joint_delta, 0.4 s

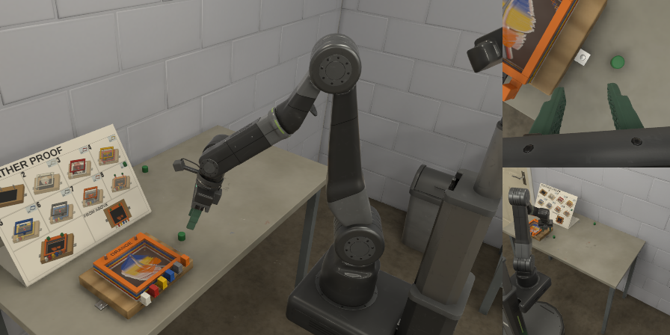R joints -26 23 107 7 32 -14, 473 146 117, 26 20 -94, 58 -81 -1, 46. Torso joints 455. Base. Camera -179 876 863, 47 -72 -51, -82 -57 6

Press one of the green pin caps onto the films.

R606550433629558143500 B500500500
